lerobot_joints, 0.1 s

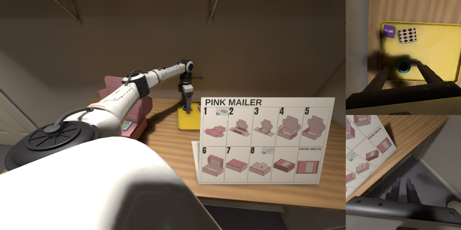R joints 108 50 -90 126 -93 84 -102, 437 -159 959, 37 8 -92, 0 -100 -9, 20. L joints 82 54 -74 47 83 -90 -33, 557 534 840, 7 -3 -100, -42 -91 0, 96. Torso joints 281. Base. Head 54 38. Camera 120 70 1263, 46 64 -61, 81 -58 0
{"right_j1.pos": 107.8, "right_j2.pos": 50.1, "right_j3.pos": -90.2, "right_j4.pos": 126.4, "right_j5.pos": -93.1, "right_j6.pos": 84.4, "right_j7.pos": -101.8, "right_grip.pos": 16, "left_j1.pos": 81.8, "left_j2.pos": 54.1, "left_j3.pos": -74.0, "left_j4.pos": 47.1, "left_j5.pos": 82.5, "left_j6.pos": -90.0, "left_j7.pos": -32.9, "left_grip.pos": 75, "t1.pos": 280.6, "forward.pos": 0.0, "left.pos": 0.0, "turn_left.pos": 0.0, "pan.pos": 54.5, "tilt.pos": 37.8}

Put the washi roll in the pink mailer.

{"right_j1.pos": 107.8, "right_j2.pos": 50.1, "right_j3.pos": -90.2, "right_j4.pos": 126.4, "right_j5.pos": -93.1, "right_j6.pos": 84.4, "right_j7.pos": -101.8, "right_grip.pos": 16, "left_j1.pos": 81.8, "left_j2.pos": 54.3, "left_j3.pos": -74.0, "left_j4.pos": 47.6, "left_j5.pos": 82.5, "left_j6.pos": -90.0, "left_j7.pos": -32.6, "left_grip.pos": 44, "t1.pos": 280.6, "forward.pos": 0.0, "left.pos": 0.0, "turn_left.pos": 0.0, "pan.pos": 54.4, "tilt.pos": 37.8}
